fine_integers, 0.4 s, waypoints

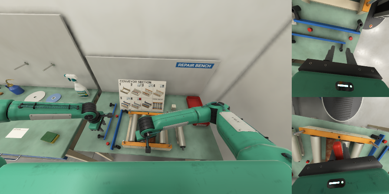R 330 -1 1028, 0 1 -100, -27 96 1, 15. L 413 294 1032, 0 -1 -100, -100 7 -1, 37. Base. Camera 133 1 1675, 65 -1 -76, -1 -100 0
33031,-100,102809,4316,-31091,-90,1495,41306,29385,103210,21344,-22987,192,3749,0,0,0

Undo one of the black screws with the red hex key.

33141,-144,102854,-5710,-30872,-108,6,41314,29397,103197,21342,-22987,189,3749,1,4,-1
